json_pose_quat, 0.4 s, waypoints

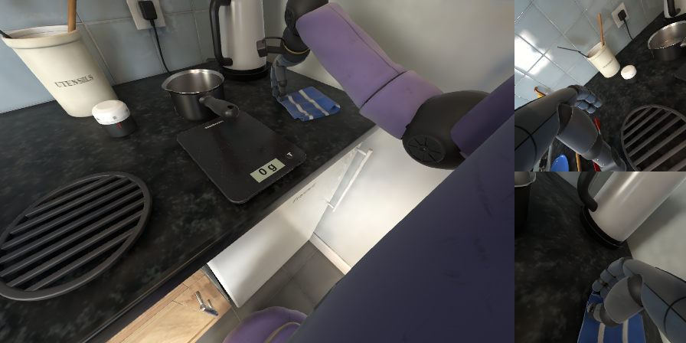R 547 -420 17, -8 0 -100, 84 -53 -7, 19, tips 17 23 105, 26 58 106, 7 58 106. L 456 104 183, 0 0 -100, -100 0 0, 83, tips 17 11 104, 26 -92 107, 7 -92 107. Head -40 48. Camera 205 -51 248, 51 -43 -74, -64 -77 0
{"right": {"position": [0.547, -0.420, 0.017], "rotation": [0.022, -0.875, -0.483, 0.035], "gripper": 0.019, "thumb": [0.017, 0.023, 0.105], "index": [0.026, 0.058, 0.106], "middle": [0.007, 0.058, 0.106]}, "left": {"position": [0.456, 0.104, 0.183], "rotation": [0.000, 0.707, -0.707, -0.001], "gripper": 0.083, "thumb": [0.017, 0.011, 0.104], "index": [0.026, -0.092, 0.107], "middle": [0.007, -0.092, 0.107]}, "head": [-0.697, 0.836]}

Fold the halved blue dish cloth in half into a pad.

{"right": {"position": [0.543, -0.418, 0.016], "rotation": [0.026, -0.874, -0.483, 0.037], "gripper": 0.000, "thumb": [0.018, 0.038, 0.102], "index": [0.026, 0.046, 0.103], "middle": [0.007, 0.051, 0.105]}}
